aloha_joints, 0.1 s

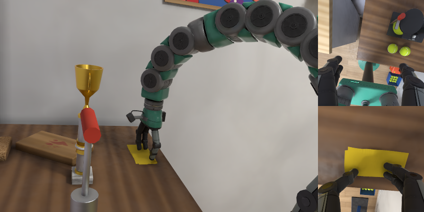R joints 41 14 8 18 -14 21 35, 451 -699 18, 0 -1 -100, 15 -99 1, 57, tips 0 -38 145, 12 37 147, -12 36 146. L joints -15 5 -2 17 3 32 115, 530 58 289, 0 0 -100, 14 -99 0, 126, tips 0 75 145, 12 -74 147, -12 -74 147. Camera 742 144 426, -33 -90 -27, -94 31 13
[-0.266, 0.096, -0.031, 0.295, 0.060, 0.557, 2.004, 1.00, 0.000, 0.075, 0.145, 0.012, -0.074, 0.147, -0.012, -0.074, 0.147, 0.722, 0.245, 0.139, 0.323, -0.237, 0.366, 0.617, 0.45, 0.000, -0.038, 0.145, 0.012, 0.037, 0.147, -0.012, 0.036, 0.146]

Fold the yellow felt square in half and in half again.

[-0.265, 0.096, -0.031, 0.295, 0.060, 0.557, 2.004, 1.00, 0.000, 0.075, 0.145, 0.012, -0.074, 0.147, -0.012, -0.074, 0.147, 0.750, 0.243, 0.111, 0.330, -0.203, 0.358, 0.852, 0.46, 0.000, -0.038, 0.145, 0.012, 0.037, 0.147, -0.012, 0.037, 0.146]
